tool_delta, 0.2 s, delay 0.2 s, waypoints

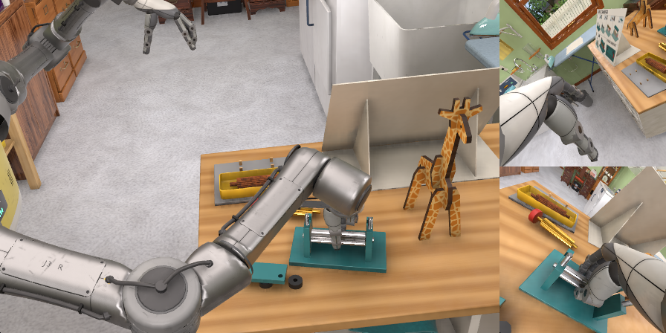R 116 722 810, 0 100 0, 20 0 98, 20, tips 16 32 134, 26 69 135, 7 69 135, -11 46 60. L -256 492 1343, 0 100 0, -98 0 -17, 104, tips 9 10 133, 25 -112 135, 6 -113 135, -11 -113 131. Camera 758, -5 55 83, 100 8 0

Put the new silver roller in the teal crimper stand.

R500498500500500500502t500499500i500501500m500501500r500500500 L500500499500500500500
